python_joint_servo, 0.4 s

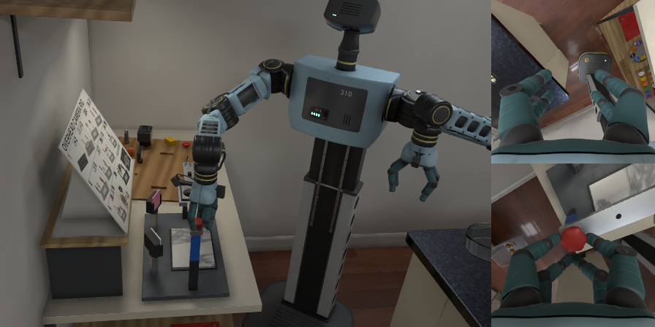R joints 71 15 -57 51 -122 98 14, 612 -165 252, 0 0 -100, -97 -24 0, 31, tips 19 -23 130, 19 24 131, -19 4 131, -19 -7 131. L joints 83 79 -61 127 -78 108 -41, 361 301 400, 0 0 -100, 0 -100 0, 60, tips 19 38 131, 19 -38 131, -19 -37 131, -19 38 131. Torso joints 830. Base. Camera 1510 353 978, -81 -37 -46, -46 89 9
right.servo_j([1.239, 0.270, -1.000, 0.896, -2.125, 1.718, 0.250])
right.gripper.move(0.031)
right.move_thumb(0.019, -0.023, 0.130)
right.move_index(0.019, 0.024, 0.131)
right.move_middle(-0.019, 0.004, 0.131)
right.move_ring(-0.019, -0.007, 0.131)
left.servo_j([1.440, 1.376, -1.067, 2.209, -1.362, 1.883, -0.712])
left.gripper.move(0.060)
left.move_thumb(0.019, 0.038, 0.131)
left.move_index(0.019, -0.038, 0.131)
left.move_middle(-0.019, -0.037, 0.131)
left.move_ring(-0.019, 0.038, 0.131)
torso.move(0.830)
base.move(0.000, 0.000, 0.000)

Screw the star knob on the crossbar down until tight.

right.servo_j([1.254, 0.229, -0.976, 0.814, -2.153, 1.712, 0.569])
right.gripper.move(0.016)
right.move_thumb(0.019, -0.010, 0.127)
right.move_index(0.019, 0.001, 0.122)
right.move_middle(-0.019, -0.019, 0.118)
right.move_ring(-0.019, 0.015, 0.118)
left.servo_j([1.440, 1.377, -1.067, 2.209, -1.362, 1.882, -0.713])
left.move_thumb(0.019, 0.039, 0.131)
left.move_index(0.019, -0.037, 0.131)
left.move_middle(-0.019, -0.038, 0.131)
